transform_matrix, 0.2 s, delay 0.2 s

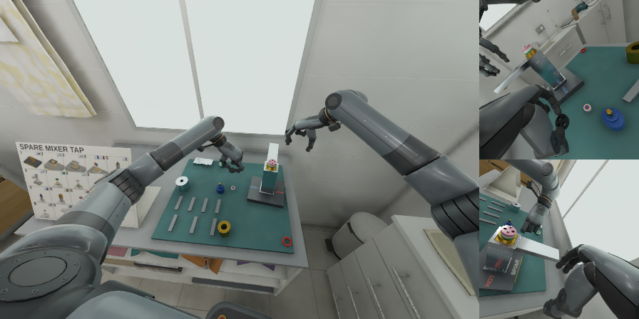R 693 -77 204, 0 0 -100, 41 91 0, 65, tips 17 6 123, 27 87 125, 6 88 124, -13 41 67. L 610 180 73, 0 1 -100, 5 100 1, 11, tips 17 -26 108, 26 -64 109, 6 -44 66, -13 -41 58. Base. Head 15 43. Camera 131 22 598, 71 19 -68, 26 -97 0
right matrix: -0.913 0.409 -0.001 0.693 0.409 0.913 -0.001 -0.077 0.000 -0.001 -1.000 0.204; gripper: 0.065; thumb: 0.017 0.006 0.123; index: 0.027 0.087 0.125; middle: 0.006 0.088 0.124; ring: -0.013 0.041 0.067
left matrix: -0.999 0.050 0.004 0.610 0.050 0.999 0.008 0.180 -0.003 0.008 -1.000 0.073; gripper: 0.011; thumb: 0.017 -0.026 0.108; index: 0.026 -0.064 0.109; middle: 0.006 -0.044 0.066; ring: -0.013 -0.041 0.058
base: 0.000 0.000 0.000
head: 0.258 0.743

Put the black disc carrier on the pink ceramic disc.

right matrix: -0.912 0.409 0.000 0.693 0.409 0.912 -0.001 -0.077 0.000 -0.001 -1.000 0.204; thumb: 0.017 0.006 0.124; ring: -0.013 0.041 0.066
left matrix: -0.891 -0.454 0.008 0.594 -0.454 0.891 0.000 0.112 -0.007 -0.004 -1.000 0.153; gripper: 0.000; thumb: 0.018 -0.034 0.105; index: 0.025 -0.058 0.106; middle: 0.006 -0.045 0.063; ring: -0.013 -0.042 0.056
